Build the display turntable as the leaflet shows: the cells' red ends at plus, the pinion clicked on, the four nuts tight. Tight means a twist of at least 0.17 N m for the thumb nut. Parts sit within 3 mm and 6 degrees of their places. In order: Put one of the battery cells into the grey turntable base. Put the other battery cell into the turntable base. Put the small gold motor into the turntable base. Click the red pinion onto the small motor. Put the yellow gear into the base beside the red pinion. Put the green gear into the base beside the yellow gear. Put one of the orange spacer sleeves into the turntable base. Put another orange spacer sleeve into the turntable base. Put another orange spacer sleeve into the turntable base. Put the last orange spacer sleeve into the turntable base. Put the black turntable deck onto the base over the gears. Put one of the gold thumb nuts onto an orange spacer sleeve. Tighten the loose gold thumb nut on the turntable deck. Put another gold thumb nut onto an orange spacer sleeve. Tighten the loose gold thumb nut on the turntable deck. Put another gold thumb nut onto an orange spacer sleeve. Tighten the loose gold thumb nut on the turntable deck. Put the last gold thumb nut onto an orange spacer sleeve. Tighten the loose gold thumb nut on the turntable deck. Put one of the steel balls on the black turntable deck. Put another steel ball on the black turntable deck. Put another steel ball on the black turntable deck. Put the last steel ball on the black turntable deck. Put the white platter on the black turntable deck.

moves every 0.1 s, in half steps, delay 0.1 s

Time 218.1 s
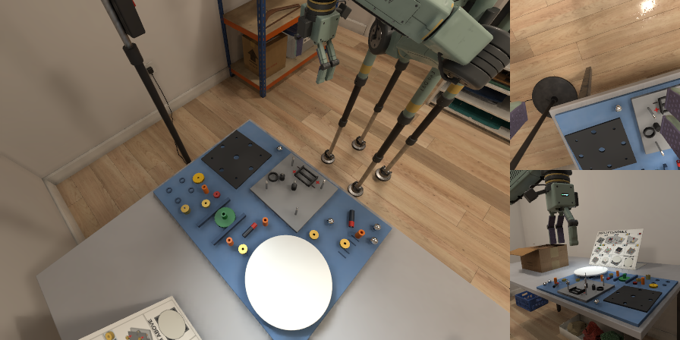C558 R538602395500600500543500410120e614575358

hold
B504502505
B514506517
B528512534
B542519549
B551524560
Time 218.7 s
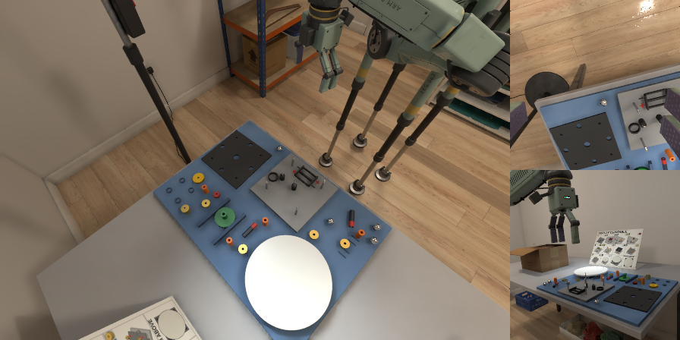C558 R538602377500600499550500413120e616575346

B555526565
B555526567
B550524560
B541520551
B529513535
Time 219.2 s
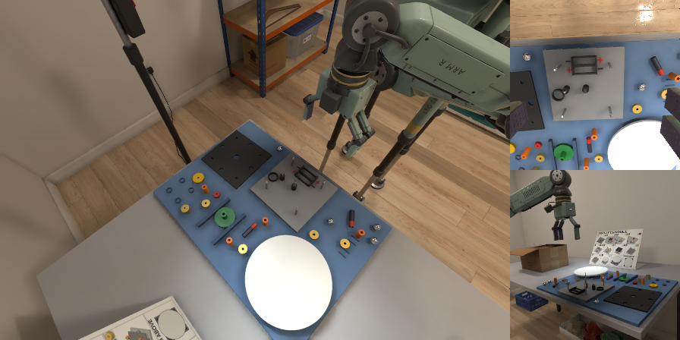C558 R543602328500600500568500426120e626576316

B514506518
hold
hold
hold
hold
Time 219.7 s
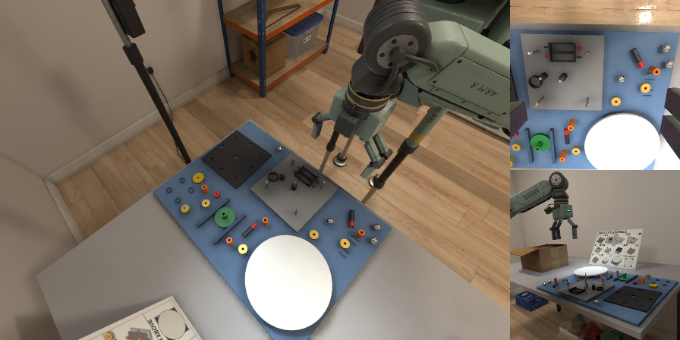C558 R545602322500600500570500428120e628575312

hold
hold
E496501
E476507
E445516
E414524
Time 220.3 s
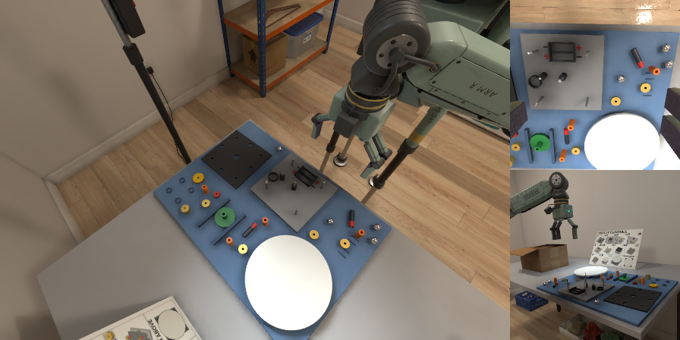C558 R545602322500600500570500428120e628575312

E397529
E402527
E429520
hold
hold
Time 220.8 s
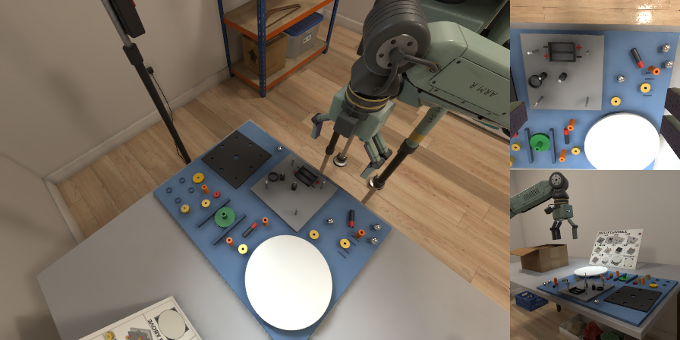C558 R545602322500600500570500428120e628575312

hold
hold
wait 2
R505512497500496500460e517490511
R515528491500490500460e534484522
R530556478500480500460e552502521
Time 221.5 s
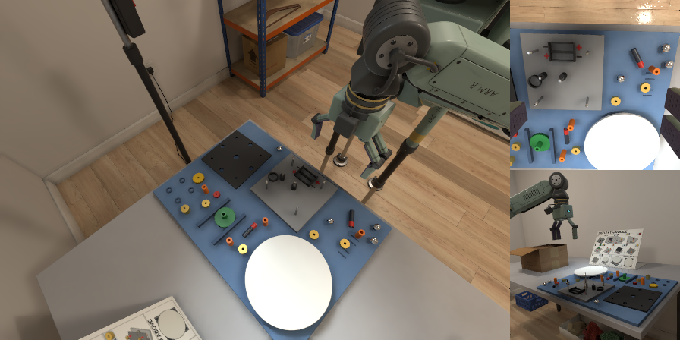C558 R546604321500600500571500430119e631574314

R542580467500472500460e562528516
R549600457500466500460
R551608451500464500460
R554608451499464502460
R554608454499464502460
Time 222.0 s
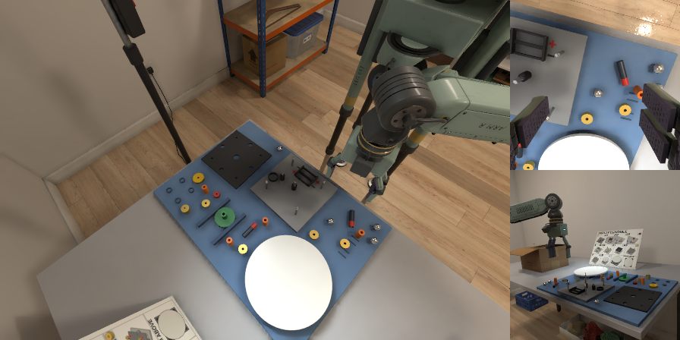C558 R557626312500600500587500451079e647585318

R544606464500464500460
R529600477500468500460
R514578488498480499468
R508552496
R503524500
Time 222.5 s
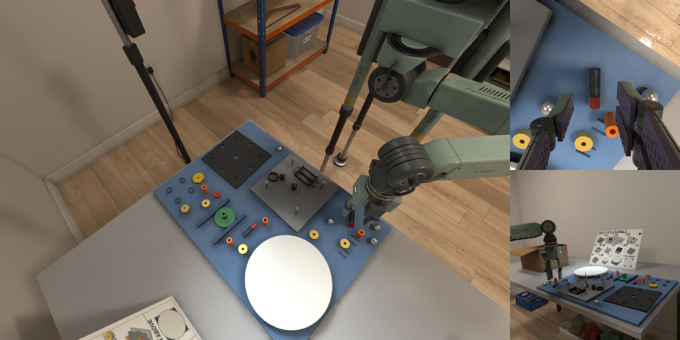C558 R565651305500600500597500474033e654596320

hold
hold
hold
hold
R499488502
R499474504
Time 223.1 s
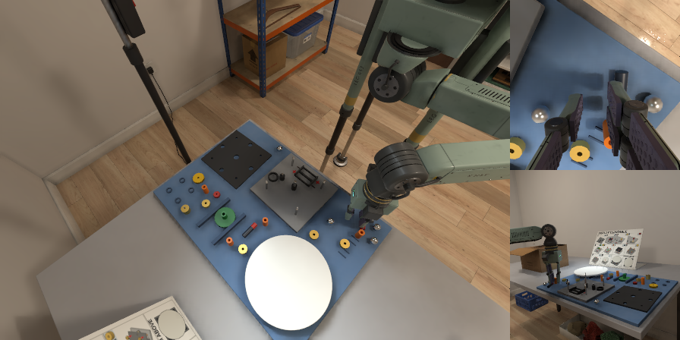C558 R565652305500600500597500474024e654596320

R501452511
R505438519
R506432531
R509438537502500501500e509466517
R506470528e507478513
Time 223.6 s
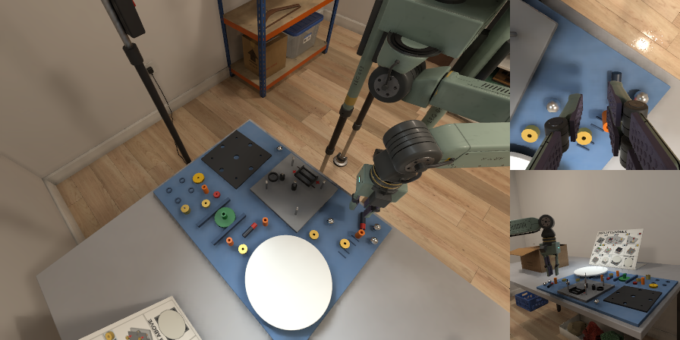C558 R566639310500600499597500474024e655588323

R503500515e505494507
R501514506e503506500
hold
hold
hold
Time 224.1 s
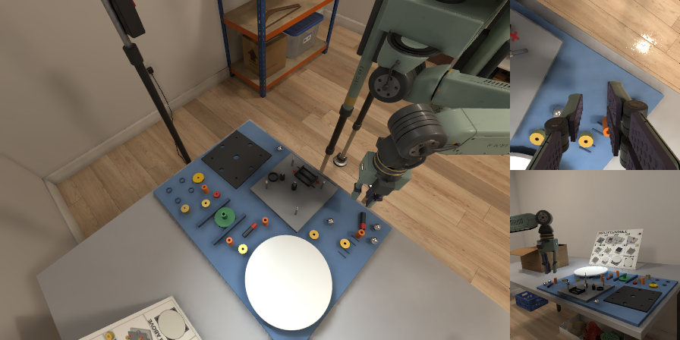C558 R567637313500600500597500474024e656588324

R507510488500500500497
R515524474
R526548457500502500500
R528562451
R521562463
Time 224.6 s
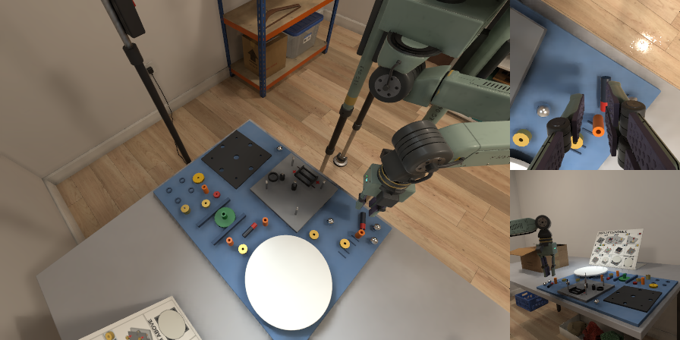C558 R571646306500600500596500473021e659594325

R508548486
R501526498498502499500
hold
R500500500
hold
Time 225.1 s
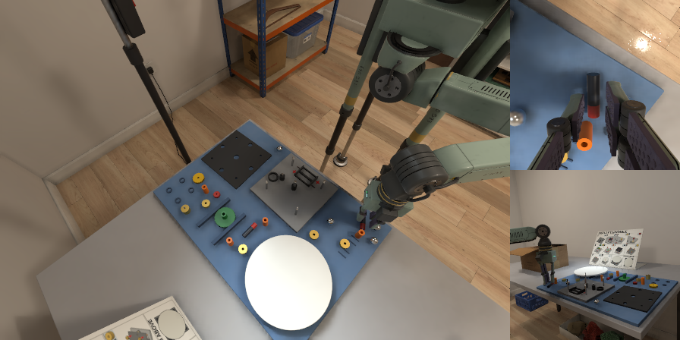C558 R573652304500600500596500472021e660597325

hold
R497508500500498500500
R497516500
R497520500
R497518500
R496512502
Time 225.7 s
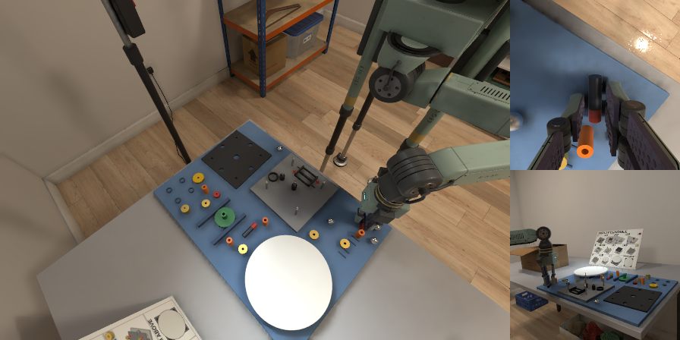C558 R572656304500600500596500473021e660599324

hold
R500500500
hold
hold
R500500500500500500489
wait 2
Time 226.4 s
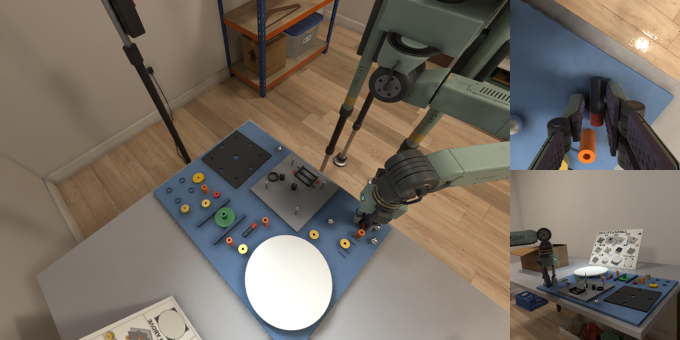C558 R572656304500600500596500473016e660599324

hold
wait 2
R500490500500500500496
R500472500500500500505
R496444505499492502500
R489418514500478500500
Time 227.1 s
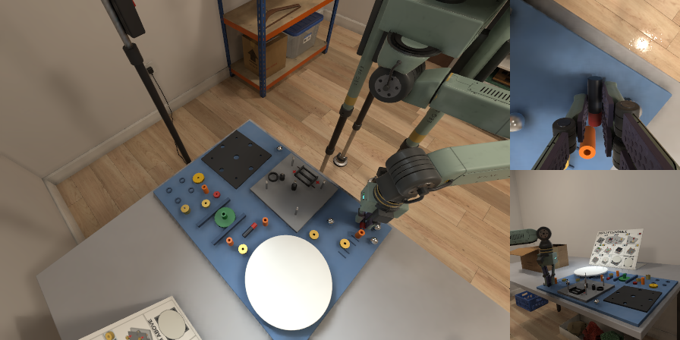C558 R572653304500600500596500473014e659596325

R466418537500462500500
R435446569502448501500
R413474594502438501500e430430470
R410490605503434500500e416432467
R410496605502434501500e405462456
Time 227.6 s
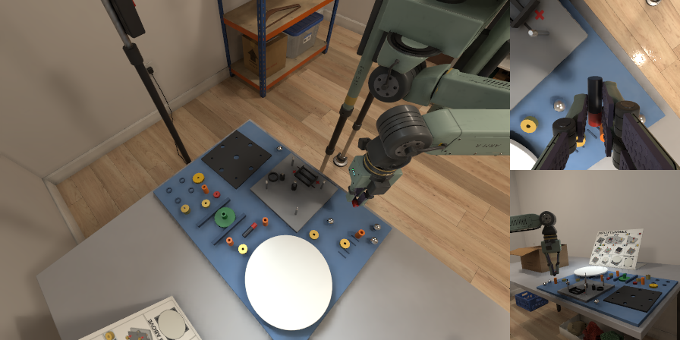C558 R558638319500600499599500514014e646580319

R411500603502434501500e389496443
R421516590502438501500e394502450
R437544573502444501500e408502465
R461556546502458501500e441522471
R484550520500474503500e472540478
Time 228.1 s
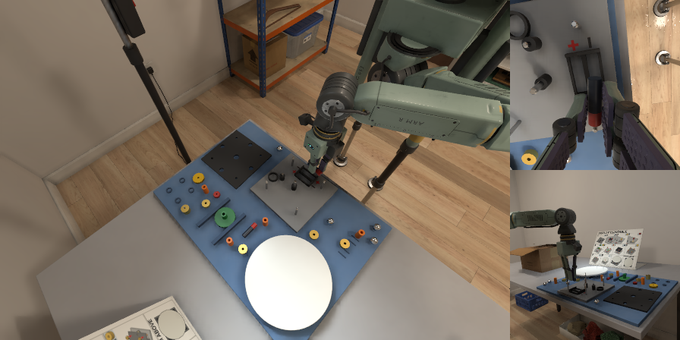C558 R539643341501600499578500562014e622579308

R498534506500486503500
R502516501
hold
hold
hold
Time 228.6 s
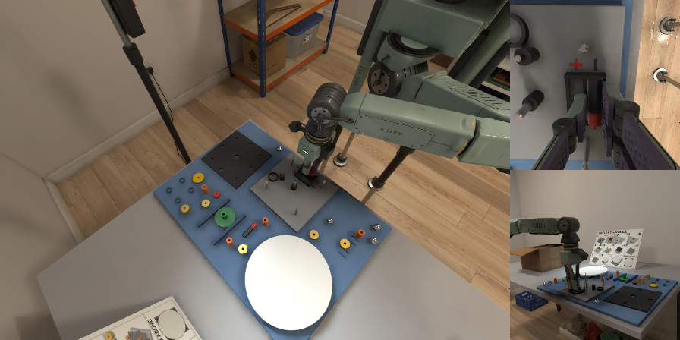C558 R538649342500600500572501569014e621583307

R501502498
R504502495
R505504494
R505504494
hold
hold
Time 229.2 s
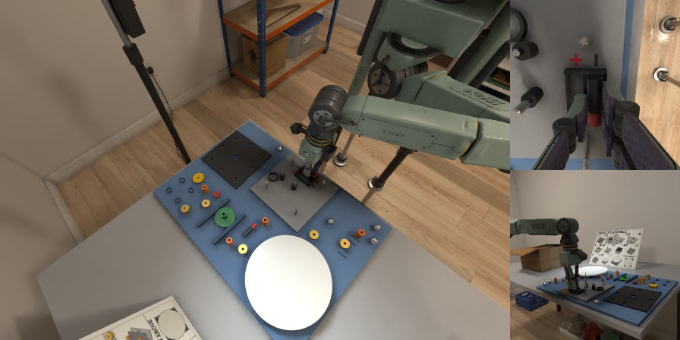C558 R539650341500600500573501569014e623584307

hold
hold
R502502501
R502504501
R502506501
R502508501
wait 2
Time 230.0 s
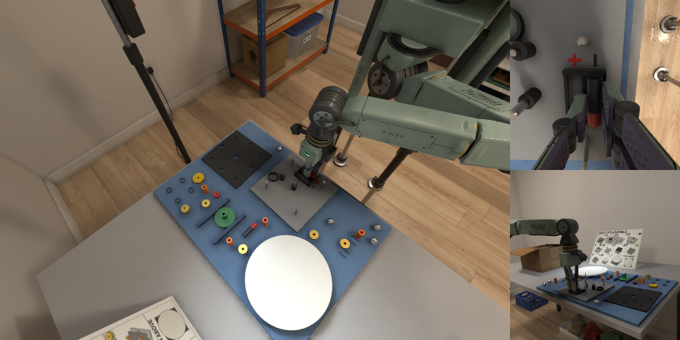C558 R539651342500600500573501569014e623584307

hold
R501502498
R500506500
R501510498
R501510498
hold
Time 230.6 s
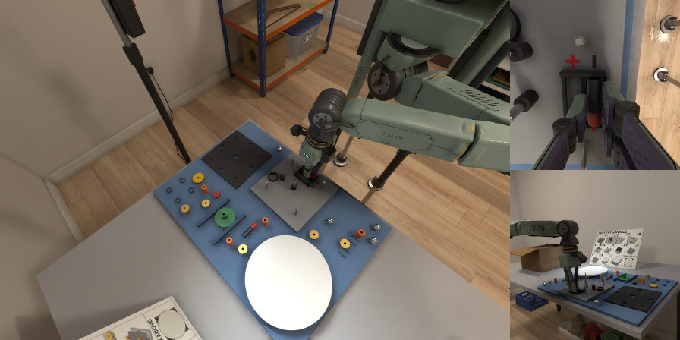C558 R539653342500600500573500569014e623585307

R501502498
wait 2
R501502498500500500515
R501502498500500500510
hold
R500500500
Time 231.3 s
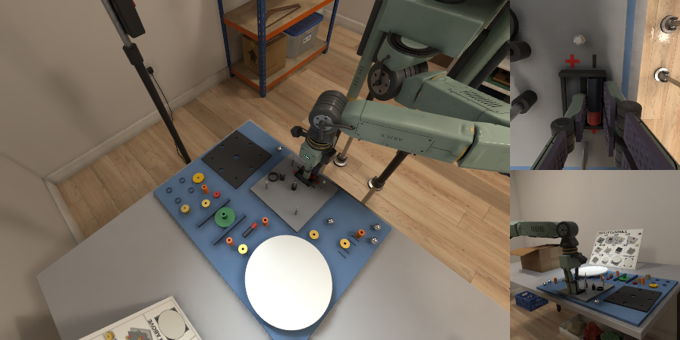C558 R539653341499600500573500569022e623585307

hold
hold
R500492500
R500478500500502500500
R494458495500516500500
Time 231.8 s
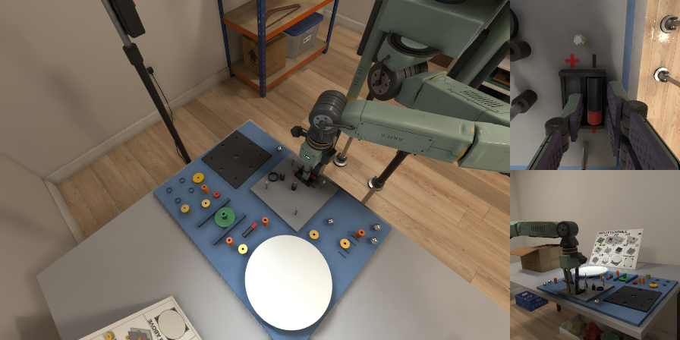C558 R539652341500600500573500569024e623584307

R480438484500536500500
R456440462500556500500
R430458434500570500500
R414482419500576497500
R406494413498578499500
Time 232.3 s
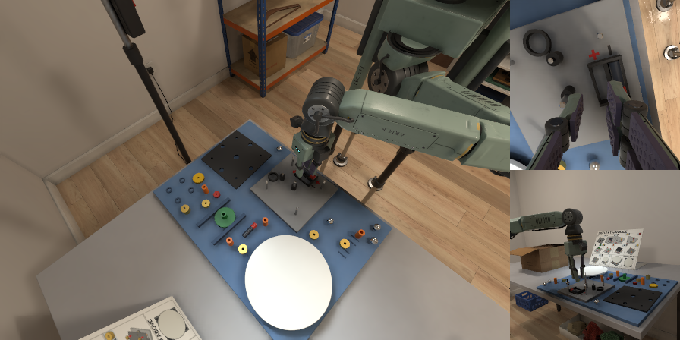C558 R529640332499600500594500533024e613586304

R404502412497580500500
R405506410499580502500
R404508409499580502500
R403510410499578502500
R414526422497574500500
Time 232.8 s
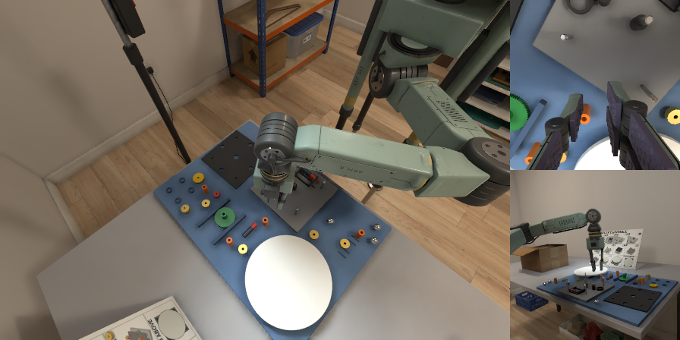C558 R505640309500600501593500464024e591593302

R437550445496566502500
R461558469498548503500
R479550488498524503500
R491532498
R497516500
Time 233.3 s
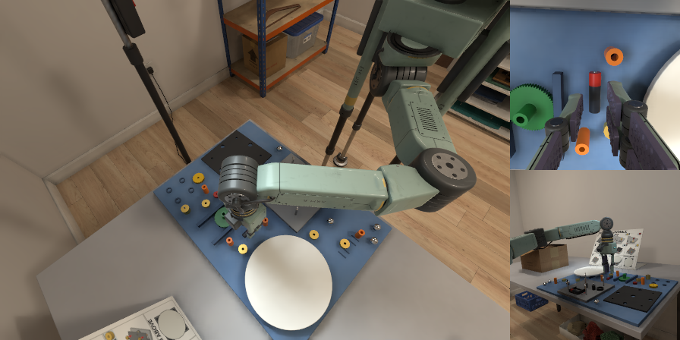C558 R493651299500600501571500430024e583600302

R500504500
hold
hold
hold
R502510501
